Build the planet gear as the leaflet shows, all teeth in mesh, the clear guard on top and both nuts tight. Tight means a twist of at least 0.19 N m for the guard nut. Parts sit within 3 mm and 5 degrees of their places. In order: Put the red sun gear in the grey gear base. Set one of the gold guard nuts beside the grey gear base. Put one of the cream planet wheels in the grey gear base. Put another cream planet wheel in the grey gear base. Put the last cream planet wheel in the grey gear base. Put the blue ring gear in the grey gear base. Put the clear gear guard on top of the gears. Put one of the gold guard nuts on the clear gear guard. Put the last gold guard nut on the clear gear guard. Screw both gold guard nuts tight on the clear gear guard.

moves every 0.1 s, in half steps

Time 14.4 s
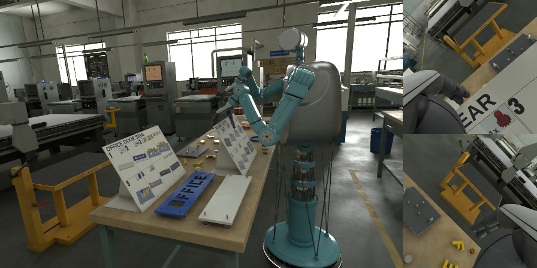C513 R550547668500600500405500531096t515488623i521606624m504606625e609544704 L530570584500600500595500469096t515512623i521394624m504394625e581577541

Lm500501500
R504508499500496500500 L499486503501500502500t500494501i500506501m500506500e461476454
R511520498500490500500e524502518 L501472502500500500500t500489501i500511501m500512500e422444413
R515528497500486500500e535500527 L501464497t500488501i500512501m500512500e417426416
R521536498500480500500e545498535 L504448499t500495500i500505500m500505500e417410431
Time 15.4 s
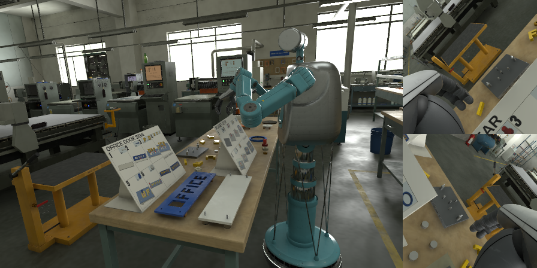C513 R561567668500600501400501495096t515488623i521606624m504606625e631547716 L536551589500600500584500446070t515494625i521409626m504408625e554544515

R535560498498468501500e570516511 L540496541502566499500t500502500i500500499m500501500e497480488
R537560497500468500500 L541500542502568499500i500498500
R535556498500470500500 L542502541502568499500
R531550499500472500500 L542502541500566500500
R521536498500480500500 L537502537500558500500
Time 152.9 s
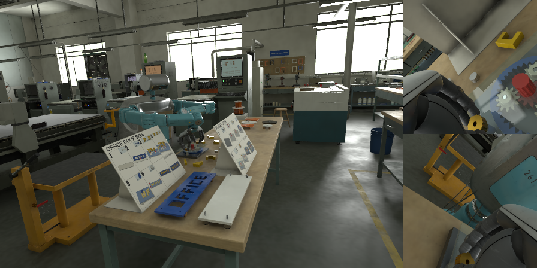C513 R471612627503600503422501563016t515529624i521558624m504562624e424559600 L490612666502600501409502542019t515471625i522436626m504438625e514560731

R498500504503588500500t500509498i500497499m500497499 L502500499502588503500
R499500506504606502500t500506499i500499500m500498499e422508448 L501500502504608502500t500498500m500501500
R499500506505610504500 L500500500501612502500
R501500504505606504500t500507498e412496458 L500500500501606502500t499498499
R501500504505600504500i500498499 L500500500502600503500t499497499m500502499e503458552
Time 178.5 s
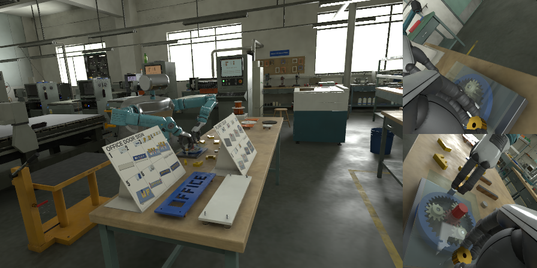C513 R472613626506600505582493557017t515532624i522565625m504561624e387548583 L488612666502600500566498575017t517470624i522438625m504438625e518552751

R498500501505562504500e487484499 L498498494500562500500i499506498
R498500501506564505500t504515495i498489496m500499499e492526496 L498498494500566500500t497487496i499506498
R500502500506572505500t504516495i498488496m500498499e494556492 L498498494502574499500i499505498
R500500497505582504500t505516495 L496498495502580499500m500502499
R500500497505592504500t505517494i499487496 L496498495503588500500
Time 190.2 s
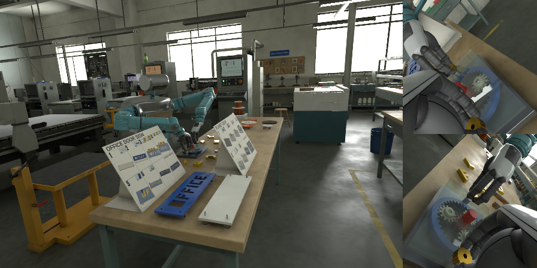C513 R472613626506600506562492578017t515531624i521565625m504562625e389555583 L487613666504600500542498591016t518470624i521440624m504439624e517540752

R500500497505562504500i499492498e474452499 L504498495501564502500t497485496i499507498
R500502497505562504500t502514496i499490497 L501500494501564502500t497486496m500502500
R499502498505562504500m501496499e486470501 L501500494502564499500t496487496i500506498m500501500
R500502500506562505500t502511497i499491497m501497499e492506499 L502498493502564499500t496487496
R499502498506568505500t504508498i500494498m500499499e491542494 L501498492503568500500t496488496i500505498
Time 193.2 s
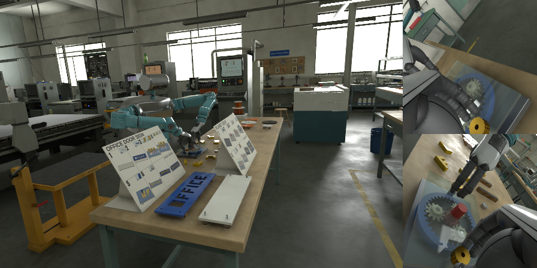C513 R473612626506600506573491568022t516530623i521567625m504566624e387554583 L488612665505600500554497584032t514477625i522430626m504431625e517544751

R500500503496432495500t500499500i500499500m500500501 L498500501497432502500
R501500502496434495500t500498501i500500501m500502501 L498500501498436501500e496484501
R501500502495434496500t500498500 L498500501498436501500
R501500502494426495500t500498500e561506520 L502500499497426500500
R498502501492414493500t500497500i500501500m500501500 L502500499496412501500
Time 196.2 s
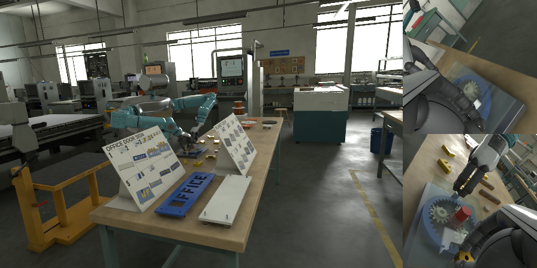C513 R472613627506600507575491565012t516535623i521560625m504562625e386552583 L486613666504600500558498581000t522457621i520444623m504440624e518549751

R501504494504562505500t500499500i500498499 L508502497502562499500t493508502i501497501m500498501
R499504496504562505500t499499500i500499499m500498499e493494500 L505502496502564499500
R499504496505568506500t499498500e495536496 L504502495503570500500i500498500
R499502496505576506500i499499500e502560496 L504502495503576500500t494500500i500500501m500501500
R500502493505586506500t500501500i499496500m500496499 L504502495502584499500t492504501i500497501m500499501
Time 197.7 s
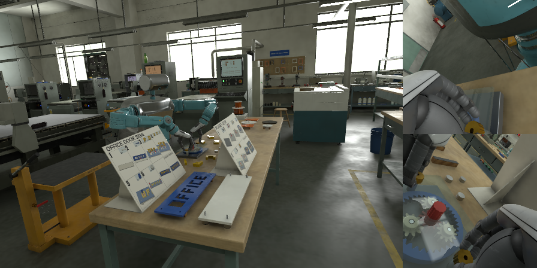C513 R472612627505600508600494506018t515531624i522564626m503563626e385553582 L487613667504600500596497529023t513474625i521437625m504435625e517557741

R498502497499468498500t500499500i499501500m500501500e496484501 L497502492497468500500t498498498i500490500
R498504497496446495500t500498500i499501500m500502500 L498502494497448500500t499497498i500493500
R499502498496436495500t500497500i500501499m500503500 L499502496497436500500e507478547
R500502497496434495500t499494500i500503499m500506500 L498502497497432500500t501496499i500498500
R500502497495432494500t498493500i500503499m501506499e518518501 L499502496497430500500i500500501e500454534
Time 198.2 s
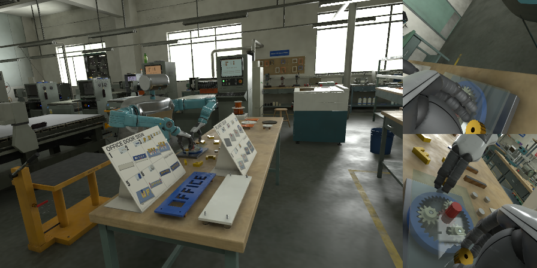C513 R472613627504600508589493545023t516529624i521567626m503566626e385552583 L487613666504600500577497564033t511476623i521426625m504431625e518553749

R502504499497430492500t498493501m501503500 L499502496497430500500t503497500i500501501m500499500
R503500500497430492500t500498500 L499504498497432500500t504496501i500501501
R501500502498430494500t500501500i500499500m500499500 L500504500497432500500i500501501e492452503
R500500500495432494500i500499500m500499500 L503506500497432500500t502497500
R502500499495428494500e556510516 L502506499499428498500t502499500i499500500m500501500
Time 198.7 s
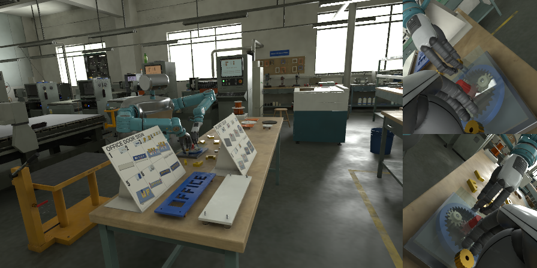C513 R472613627506600508539490591031t515524624i521569625m504570625e394559584 L487613665504600500518499598028t515473624i522430626m504430625e517542753

R502500499495420494500 L504506499499418498500
R504500499494410492500 L506506498497408500500t500502501
R500502500494402492500e586500539 L504504499496398498500e494518430
R500502500491396491500 L503504498496392498500t499502500
R500500500490392490500 L503504498496390498500t500502500e471512392
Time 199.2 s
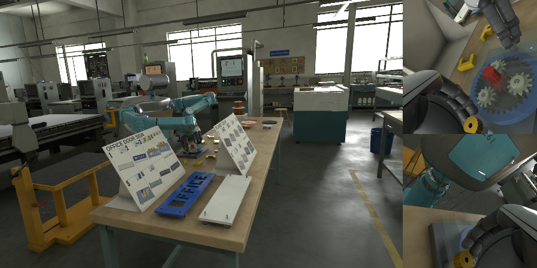C513 R472613627506599509466493594031t515524624i521569625m504569625e414560593 L488613665503600500446501584029t515475625i521431625m504431625e516546739

R503500500491394491500 L502504499499392498500
R504500502494430495500t495502500 L501504502499428498500t501501500i501499500
R505500504498472497500t491502500 L500504503500472497500
R505500506499492498500
Rt487501499 Lt501500500
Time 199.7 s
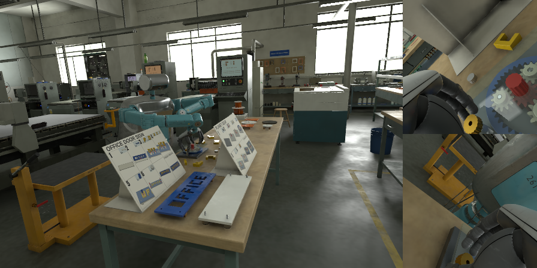C513 R471613626505599509419499558031t524524625i521569625m504569625e423559600 L488613665504600500407504538031t514476624i522430625m504430625e512548725

Rt486500499i500501500m500501500 L501502502t502502500i500499500m500499500
R505498506t484500499 L501500502
R506494508t482500499 L501496502
R510494510t481501498 L505494504
R511498509t496500499 L512498506t499500501i500501500
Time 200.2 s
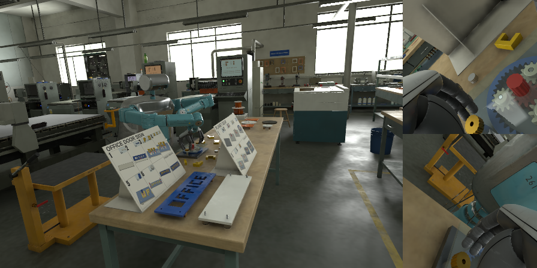C513 R472612627506599509418499557032t507524624i521570625m504570625e424559601 L488612665504600501407504538034t516478624i522429625m504429625e512548726

Rt506499501e506492505 Lt499499500
R503504500t508499501
Rt506500501 L500502500
hold
R500500500
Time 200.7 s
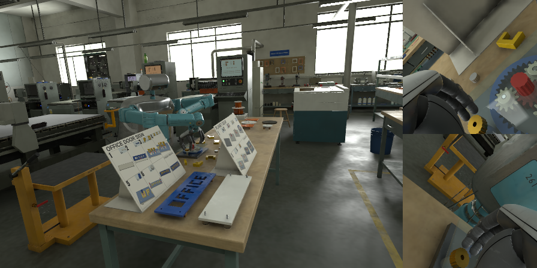C513 R473612628506599509418500557032t515523624i521570625m504570625e425558602 L489612666504600501407504538032t515477624i522430625m504429625e512548727

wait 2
R502502499
R500502497
R500502497499498498500
hold
R500500500500500500500
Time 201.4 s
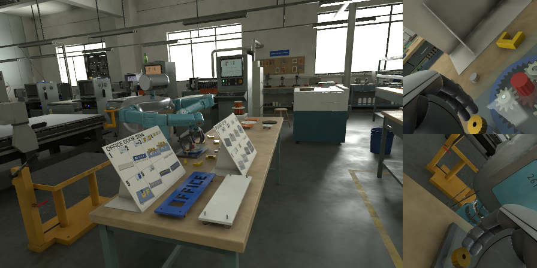C513 R474612627507599509418501557032t515523625i521570625m504570625e425558602 L489612666504600501407504538032t515477624i522430625m504429625e512548727

hold
Rt500503500i500499500m500497500 Lt500499500i500502500m500503500
R498500501500502500500t500508500i500493500m500492500 L500500500500502500500t500493500i500508500m500508500
R497502500500510500500t500511500i500489500m500489500 L500502500501510502500t500489500i500511500m500512500
R499502498502544503500t500504499i500498499m500498499 L500502500503544500500t500490500i500505500m500506500e516490538
R500502500505582506500t502516495i499492497m500498498 L500502500506582501500t499500500
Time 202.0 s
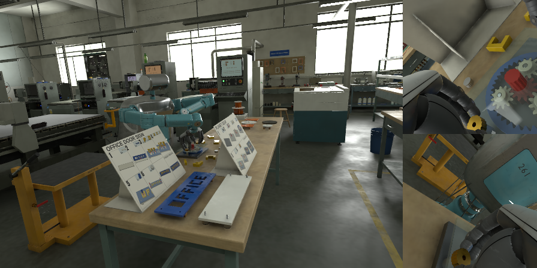C513 R473612627507599508432499573020t514529625i521565625m504562625e423559599 L489612665504600501418502557019t516471625i522436626m504437626e514547730

R500502500508602507500t504529488i499484493m501495496e430508452 L501502502506602501500t500488496i499509497m500504498e527486594
R500500500509606509500t506535484i499479492m501491496 L501502502504606502500t501475490i498518493m501509495
R498500501509604509500 L500502503504606502500t503463483i498525489m501512494e513488585
R498498501509602509500t509534484i499477491m500491497 L500502503504604502500e504474559
R498498501508590507500t511533484e420490469 L502500503503592500500t501466484m500514494
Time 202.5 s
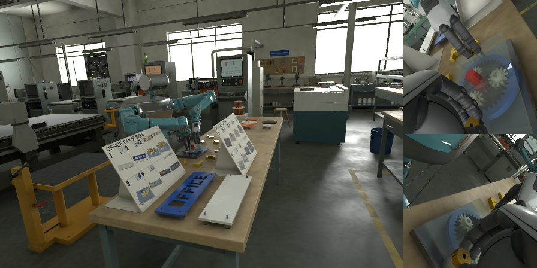C513 R473613627507600507519492598013t509534623i524563624m504560624e402560587 L488613666504600503499497600010t519466623i525445623m504437625e517543751

R498498504508576507500m500490496 L507500502501576502500i496516493m501516493
R498498504506570505500t512531486i495478491m500491497 L509498499501568502500t499473487i496512495m501514494
R498498504506570505500e452474488 L508498497501568502500t497475489i496511496m502514495e505530496
R500500503506570505500t514527488i495480492e462456493 L505498494501570502500t499478491i496512495e510568490
R502502503506572505500t514524490i498482493m501496498 L505498494501572502500t498482493i497508497m501511496e509582481
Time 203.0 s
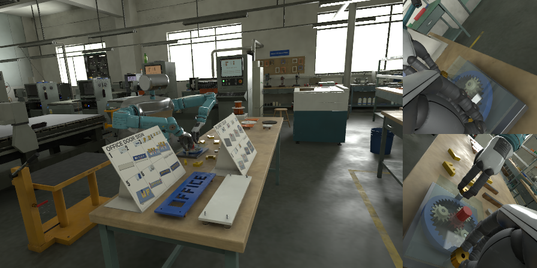C513 R473613626506600507575491565007t512537623i519562625m503554622e389554583 L488613667504600502559496581001t520461622i522450623m503440625e518547752

R502502503506570505500t513521492i500484494m501499500 L504498495501572502500t497487495i498505498m501509497
R501502504506566505500t510519493i501486495m501502501e488468501 L505498494500568500500t496492497i499502499m501507498
R500502507506562505500t510517494i498487495m500503501e494502499 L504500492500564500500t496495498i499499500m502506498
R500502507505558504500t510514496i498489496m500503501e495530496 L504500492501560502500t495498499i499497500m501504498
R502502506504552502500 L501500492501554502500t494500500i499497501m501503499
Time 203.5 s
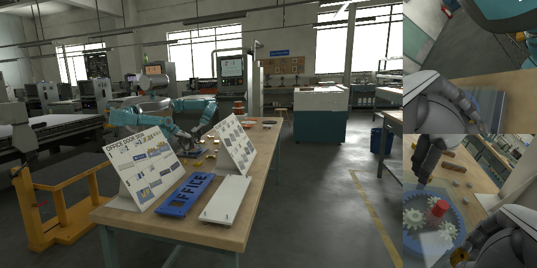C513 R473612626505600508598493518011t513534624i521563625m504556623e385550583 L489613667504600502592495539004t522463623i521447624m504441626e517557742

R504502505504548502500t510516495i499487496 L500498493500548500500t494500500
R502502506504546502500t509518494m500499500 L501498494500546500500t493497499i500501500
R504502505504544502500t509520493i500486495 L502500493500546500500
R504502505502544503500m500498499 L502500493501544502500
R505500506502544503500 L501500492501544502500e484498455
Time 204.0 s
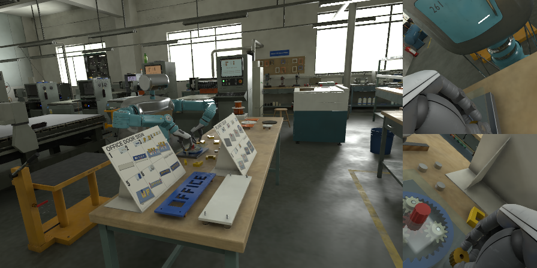C513 R472612626506600508597496476014t515532625i521563625m504557624e389553583 L489613667504600502600496498007t524465624i521444625m504441626e515559732

R505500506504544502500t509522492i499485495 L501500492500546500500
R506500505504540502500t509523492 L499500491500542500500t492495498
R506500505501528502500t509524491 L499500491500530500500t491494498m500504498e485492469
R506500505501518502500i499484494 L499500491500520500500i499504498e488486477
R508500504503514500500 L499498491500516500500t491492498i499505498m500504498
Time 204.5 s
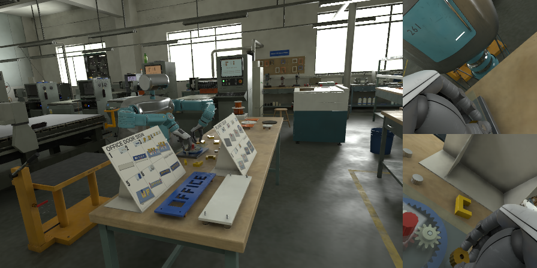C513 R472612626505600508584500446015t514531625i521563625m504557624e396553585 L489613667505600502594496466007t525465623i521444625m504441625e512557724

R508500504502514499500 L499498491498516501500t491490497i499506498m500505498
R508500504502514499500t510526491 L499500491498514501500t492490497i500507498
R508500504501518502500 L497500492500520500500t492493498
R508500504502530503500t510526490 L497500492501532502500t491494498i500506498
R508500504503532500500 L497500492501534502500t491495499i499504499m501503499
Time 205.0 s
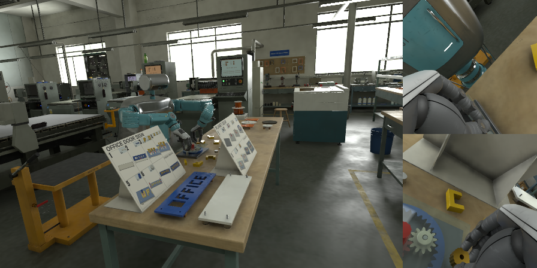C513 R472612627505600508574502433015t514530625i521563625m504557623e401554587 L489612667505600502587497451004t525462623i522444625m504442625e510557720

R508500504502520499500 L497500492498520501500t491497499i499503499
L497500492498508501500t491498499i499503499m500502499
Lt490500500i500502499
Lt490500500i500501499m500502499
Rt506516495i500490497 L495500494498500501500t492501500m500501499
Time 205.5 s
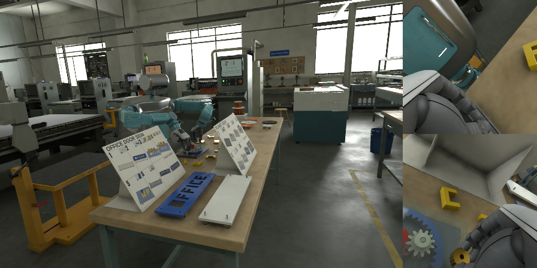C513 R472612627505600508568502427015t514531625i521563625m504557623e403554587 L489612667505600502582497443006t525464623i521444625m504442625e509557718

R508500504500496500500t501503500i500498500m500499500 L496500495498496501500t492504501i500496500m500497500
R507500502499478498500t500499500i500501500m500501500 L498500497498478501500t491509501i500490501m500492500
R507500502496442495500t501499500i500502500m500502500e454494484 L495500496497442500500t491511501i500488501m500490500e522496541
R507500502495412494500t501499499m500503500 L494502495496414498500t492509500
R507500502494400492500t501499499i500503500m500503500 L495500496494402499500t493505499e535496581
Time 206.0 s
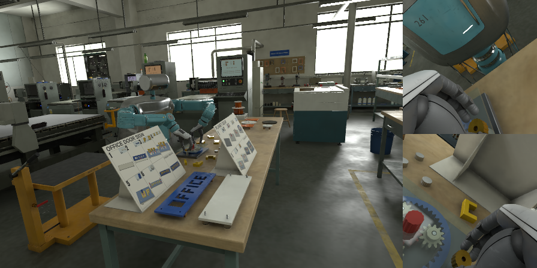C513 R473613627504600508594499465021t514526625i521565625m504559624e395554584 L489613666506600501599494486030t516477625i521432626m504432625e513557726

R504500499496404491500t501495500i500506500m500509501 L498500497496404501500
R502500499497416492500t501496500i500504500m501511501e465478496 L500500497496414501500
R502502499495424494500m501508501 L500502497496424501500t500499500
R502502499495428494500m500502501 L502502499496430501500t502498500e511480556
R500502497496432495500t499500500 L502502499496432501500
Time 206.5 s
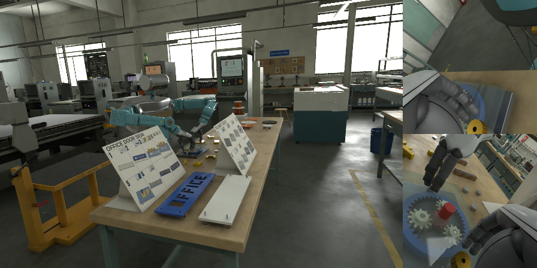C513 R473612627505600507593493537032t517523625i521569625m504570625e386550583 L489613666505600502582495557031t514477624i521432625m504431625e518554744

R500502497496434495500t498500499e510512500 L500502497497434500500t502498500
R502502499498432494500 L500502497497434500500i500498500
R500500500498432494500t500501500 L502502499496432498500e496448525
R500500500496430495500 L500502500496430498500
R500500500495432494500 L500502500497432500500i499498500e489446498
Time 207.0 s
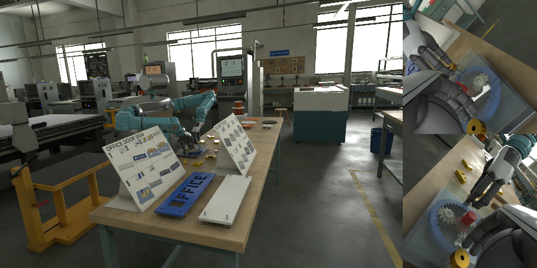C513 R473612627505600507559491581031t515524624i521569625m504569625e392556584 L489613665506600502539496592030t515476624i521431625m504431625e517543752

R501500502495434494500 L499502498498434501500
R500500500496434495500e553510515 L500502497497434500500
R500502500495428496500 L502502499496426498500
R503502500492414493500 L503500498496412498500i500498501
R503500500494404492500e584500540 L503500498496402498500e492512439
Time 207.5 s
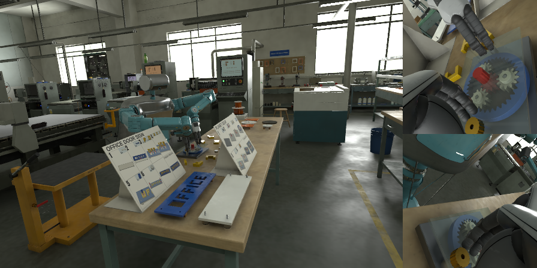C513 R474612627506600507495493600031t515524624i521569625m504569625e407560589 L489613665505600502474499596031t515476624i520430625m504431625e517541748

R500500500494400492500 L502500499494400499500
R500500500492400493500 L502500499495398496500i501500500e477506408
R500502500491400491500 L502500499496398498500
R502502499492422493500 L499498498498420497500i500501500
R502500499496462498500 L498500501500460497500i500501500
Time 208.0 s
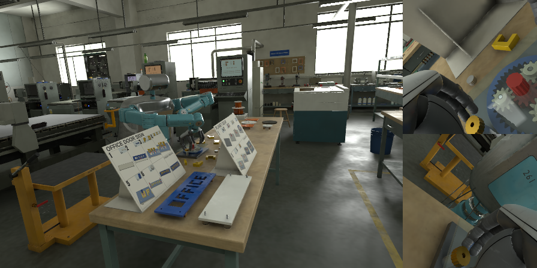C513 R474612628507599509419500559031t516524624i521570625m504569625e424559601 L489612665504600501408504540031t515476624i521430626m504431625e512544727

hold
hold
R500502500497500500500
Re500492500 L500500500500500500500
hold
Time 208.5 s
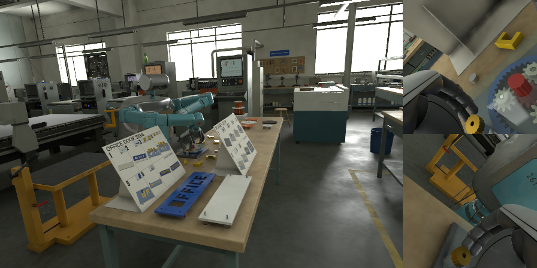C513 R474612627506600508418501557031t516524624i521570625m504569625e425558602 L489613665505600502408504538031t515476624i521430626m504431625e511545725

hold
hold
R497500500 L504500499
Ri501500500 L509500499
R497500500
hold
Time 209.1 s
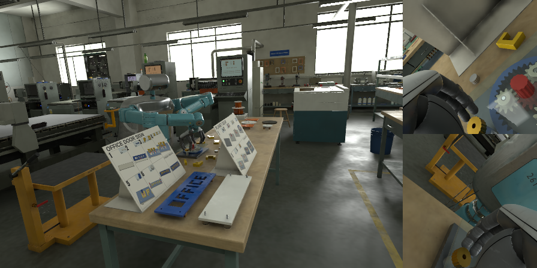C513 R473612627506600507418501558031t516524624i521569625m504569625e425558601 L490612665505600502408504538031t515476624i521430626m504431625e511545726

hold
hold
R500502500t500505500i499494500m500494500 L501502502t500495500i500507500m500505500
Rt500511500i499489500m500489500 L500504503t500490500i500511500m500511500
R499502498500502500500t500505499i500497499m500498499 L498504501500502500500t500497500i500503499m500501500
R499502498500504500500t501515496i500490497m501497498 L500504500500504500500t501486496i499509496m500503498
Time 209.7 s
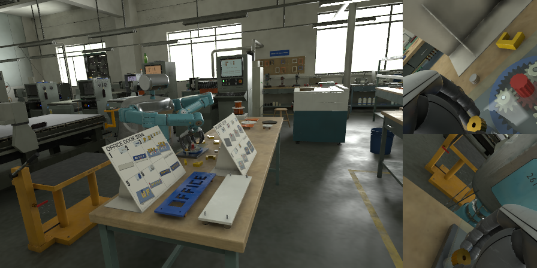C513 R473612627506600507419501558020t515529624i521565625m504563625e425558601 L490613665505600501408504539021t515471624i521436626m504436625e511545726

R499504498500508500500t503528488i499482492m501494496 L500504500503508500500t503473490i499518493m501507496
R500502500501510502500t505535483i499477490m501490495 L503504500503510500500t504465484i499524490m501512495e503494508
R500502500501514502500t506534484 L503502500500514500500m501510496
R500502500501518502500t506535484i498477491m500490496 L503502500500516500500t504466484i497522490m501511495
L504502499500512500500i496520491
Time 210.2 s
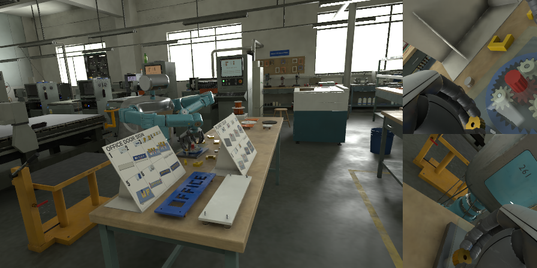C513 R473613627506600507426499567016t513532623i521563625m504561624e423559600 L490613665504600502413503549016t515468623i520439624m504437624e512544728

R500500500500504500500t507534484 Li498521491m501512495
R500502500500502500500
Rt507532486i501478491m500491497
R500502500500502500500t505526490i501481493m500494498 L504502502502502499500
R500502500501514502500t505529488i500479492m501493497 L504502502502514499500i495517493m500513495
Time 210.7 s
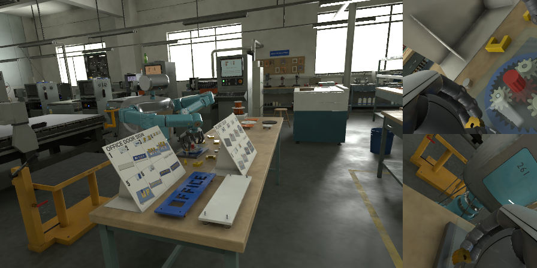C513 R473613627506600507427499569016t515531624i521564625m503561624e423559599 L490613665504600502414503551013t517468623i525442624m505437624e513544729

R500502500501528502500t505533485i499477490m501492496 L502502503502528499500
R502502499501534502500t506535484i499476490m501491496e478498484 L502502503502534499500i497519492e509492533
R502502499502536503500 L504500505503534500500
R502502499502536503500t507534484 L504500505501534502500t500468486i499521491
R502502499502536503500m500490496 L505500504501534502500t499471486i497516492m501514494
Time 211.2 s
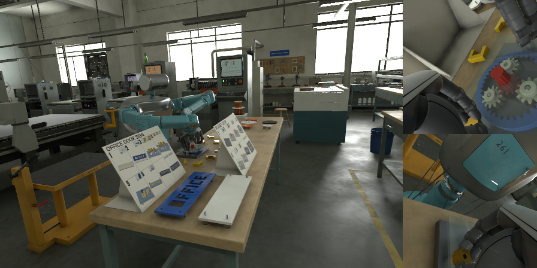C513 R473613627506600507453496588016t514532623i523563625m504561624e418559596 L489613664504600501435502576010t520464622i520443624m503436625e515543736

R502502499501536502500 L506500505503536500500t497473488i498515493
R500502497501536502500 L508500507503536500500t496475488i500515493
R500502500504534502500 L506500505502534499500t495476489i499514494e507490537
R500502500504534502500t509531486m501491496 L508500504502534499500t494477489i499513494
R500500500502536503500e471494484 L508500504503534500500t493477490
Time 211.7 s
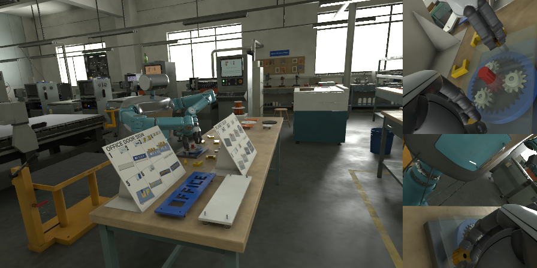C513 R473613627506600507483494598010t513535622i523562625m503558623e410561591 L489613665505600501463500593006t520462622i521445623m503438625e516542745

R501500502502536503500t510530487i497476490m501491496 L508500504501534502500t494477490i499514494m502515493
R501500502502536503500t510528488 L509500506503534500500t499477490i499515494m501511496
R500500500501534502500t510526488m501492497 L511500505502534499500
R500500500501534502500t509524490i496479492m501494498 L511500505502534499500t498481491i500512494m500510496
R500500500502532503500t509521491i496480492m501496498 L511502505502532499500t496486494i500509496m501508497
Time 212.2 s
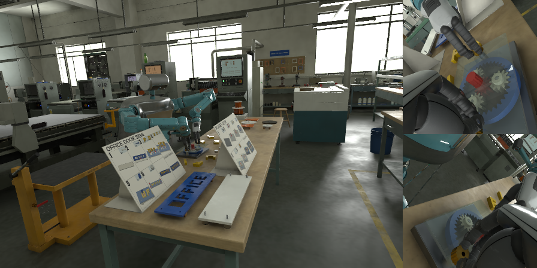C513 R474613627506600507515492599006t515538623i522563626m504555623e402560587 L489613665504600501494499600000t523453619i521447623m504440625e517541751

R500500500501522502500t508518493i497481493m501498499 L510502503502520499500t495494497i500507497m501507497
Rt506516494i498482494m501500500 Lt494496499i499506498m501506498
Rt506514495i498483494m500501501 Li499508497m500507498
Rt505514495i498484494 Lt493497499i499508497
Rt504510497i499488496m500501500 L508502504t494497500
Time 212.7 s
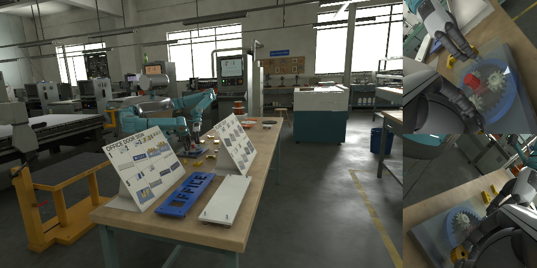C513 R474613627507600507522492597010t516536623i521565626m504555623e400560586 L489613665504600501500499600000t524454620i521445624m504440625e517540751

R500502500500496500500t501504499i500495499 L508502504500496500500t493503501i500503499m500503498
R500502500500488500500t500501500i501499500 L510502503500486500500t492513503i501493500m500496499
R498502501498454497500t500500499i500499500m500501500e538498514 L511504505499452498500t492521504i501487501m500492500
R497502502494416495500t500499499i500500499m500502500 L512502503498416497500t491522504i500488501m501492500
R495502504492398493500t500499499i499500499m500503500 L512502503496398498500t490519502m501495500
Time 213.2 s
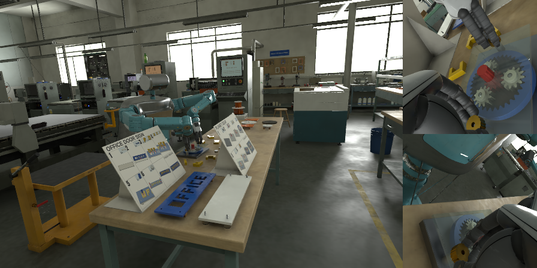C513 R474613627507600507481495598013t516533623i521569626m504554622e408560590 L491613666504600502459500591027t516474624i521433625m504431625e517542748

R491502504492394493500t500495500i500502499m500510502e580494545 L504500502494396499500t495508501i500496501m500498500
R490502503491392494500t499491501i500503499m500516504e575488549 L498500501495394496500t499503500
R490504500492400496500i500502499m500519505e563488546 L498498501495402496500t501499500i500499500m500501500
R496502498495438496500i500499500m501512502 L497500500498438497500t502497500
R502502499497476500500m500503500 L499500498499476498500
